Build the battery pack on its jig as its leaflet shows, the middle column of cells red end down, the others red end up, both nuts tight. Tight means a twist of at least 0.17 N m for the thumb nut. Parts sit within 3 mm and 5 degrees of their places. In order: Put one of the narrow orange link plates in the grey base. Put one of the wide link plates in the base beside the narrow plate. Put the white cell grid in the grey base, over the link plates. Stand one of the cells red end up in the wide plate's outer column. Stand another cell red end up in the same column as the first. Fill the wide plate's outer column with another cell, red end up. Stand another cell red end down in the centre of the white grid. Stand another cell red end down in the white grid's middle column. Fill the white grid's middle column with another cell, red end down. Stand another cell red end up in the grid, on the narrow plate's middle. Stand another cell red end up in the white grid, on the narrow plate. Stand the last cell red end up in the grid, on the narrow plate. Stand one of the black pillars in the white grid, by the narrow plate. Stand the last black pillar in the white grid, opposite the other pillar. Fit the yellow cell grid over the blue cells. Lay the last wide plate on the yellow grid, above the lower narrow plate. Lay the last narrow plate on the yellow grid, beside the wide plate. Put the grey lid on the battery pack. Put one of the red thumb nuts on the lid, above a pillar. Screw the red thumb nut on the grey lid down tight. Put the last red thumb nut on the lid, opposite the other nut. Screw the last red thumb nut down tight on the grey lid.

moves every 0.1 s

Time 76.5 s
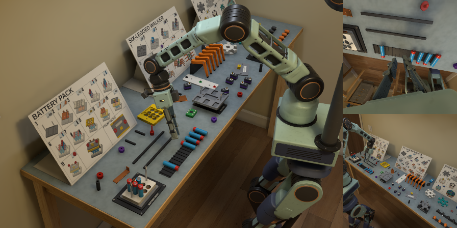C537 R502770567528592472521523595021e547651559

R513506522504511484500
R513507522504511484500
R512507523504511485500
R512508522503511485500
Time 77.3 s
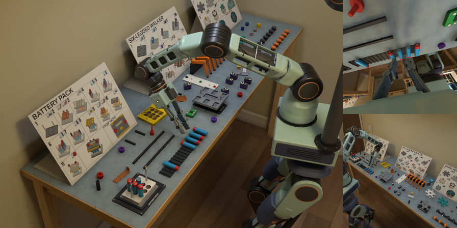C537 R511777583553579468551500586021e534670566

hold
R500501500500500500500
hold
R500500500
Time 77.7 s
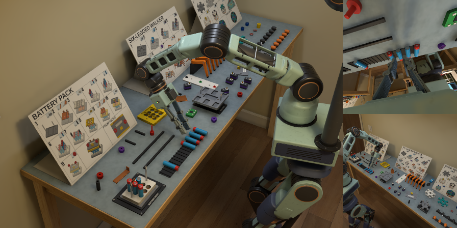C537 R511778583553579468551500586021e534671566

R500502500
R500508500
R500516500
R499522500
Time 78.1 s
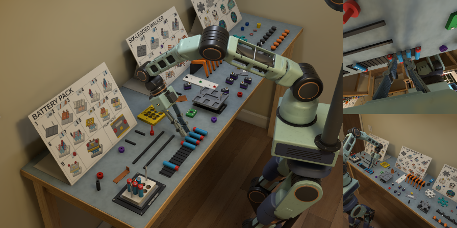C537 R511782583553579468551500586021e533673566

R500521500
R500514500
R500507500
hold
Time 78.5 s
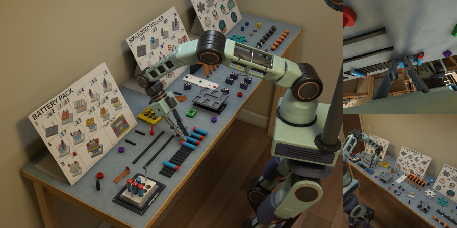C537 R511788583553579468551500586021e531677567

hold
R500500500500501500479
hold
R500500500500500500500
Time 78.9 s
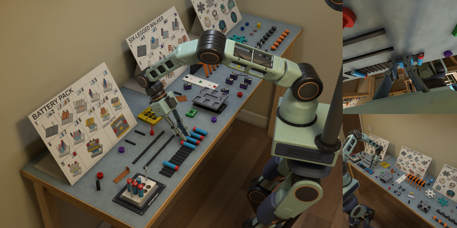C537 R511788583553579468552500585018e531677568

hold
hold
hold
R500489500e503494495
R500477499
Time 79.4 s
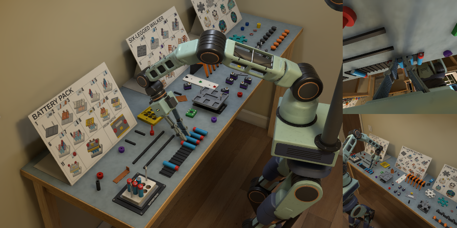C537 R511786583553579468552500586017e531676567

R499467497501499502500
R497462493501498504500
R494467486501497508500
R491476479501495512500
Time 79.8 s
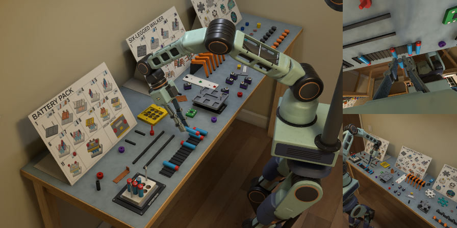C537 R509772579547583470549503587017e538663562

R489483473502494515500
R487487471503493517500
R487488470503493518500
R487488470502493518500e531472481
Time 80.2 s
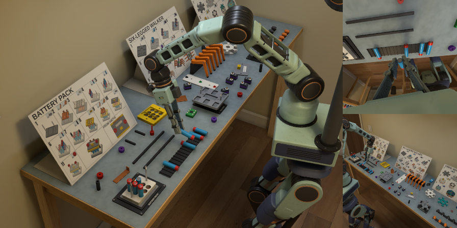C537 R504765567528593478539510592017e550649554

R487488470502493518500
R486488470503493518500
R486488470503493518500
R487488470503493518500
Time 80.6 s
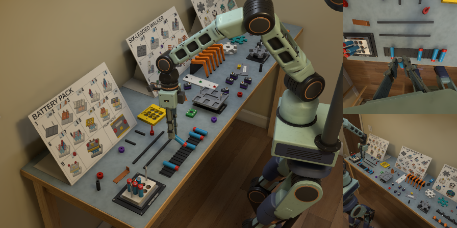C537 R498760554503599483525515596017e564638548

R487487470502493518500
R487487470502493518500
R487488470502493518500
R487488470503493518500
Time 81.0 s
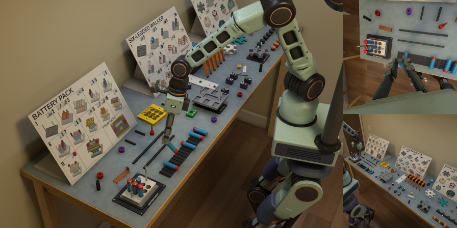C537 R493755541478597486510516598017e576632547

R487488470503493518500
R487487470502493517500
R487487470502493518500
R488488470502493518500
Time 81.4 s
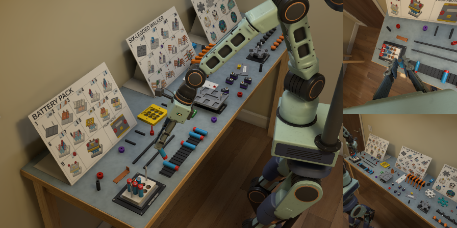C537 R487750528455588486495513599017e583629546

R487489469503493518500
R487492470503493518500
R487498471503493518500
R487504472502494518500
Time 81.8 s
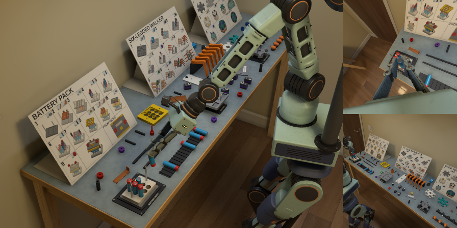C537 R481747515434573484483505598017e582629545

R490514476501495514500
R492524481501495510500
R496534489500497506500
R499539496500499503500
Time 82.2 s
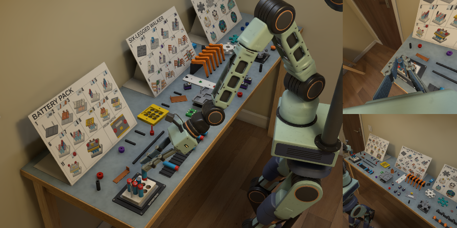C537 R478756507424562481476500597017e570637541

R500533500
R500524500
R500512501
hold
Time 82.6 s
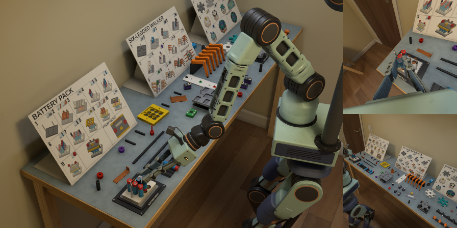C537 R478767506423561481476500597017e562643537

R500500500
R500500500
hold
R500501501500500499500
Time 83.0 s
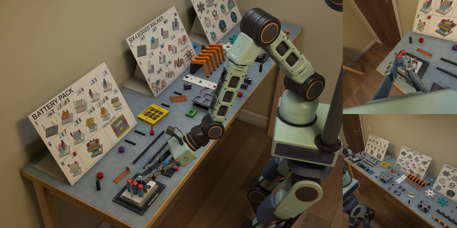C537 R478767506424562481476500597017e562643537

R500502501499500499500
R499504500499500499500
R499507500499500499500
R500509500
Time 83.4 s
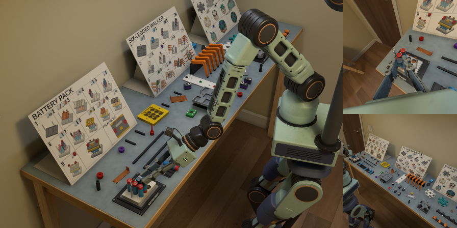C537 R478770507424562480476502597017e561644538

R500509500
R500507500
R500505500
hold
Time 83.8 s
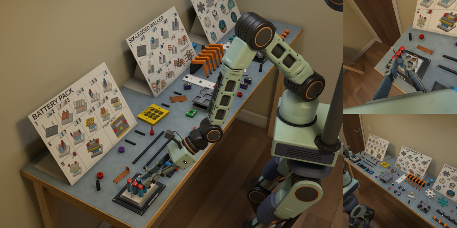C537 R478772507424562480476502597017e558647537

hold
hold
R500500500500500500510
R500500500500500500504
hold
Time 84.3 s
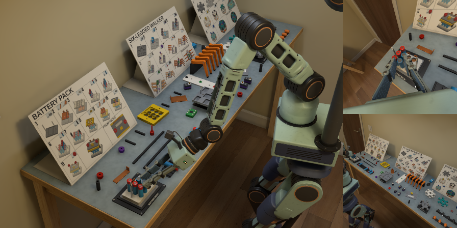C537 R478772507424562480476502597022e558647537

hold
R500496500
R500489500
R500476501
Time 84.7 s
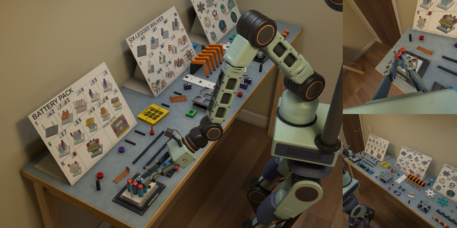C537 R478769507425563480476502597021e560645538

R501463501500500499500
R503461505500501497500
R506470512499503493500
R508484521498504489500
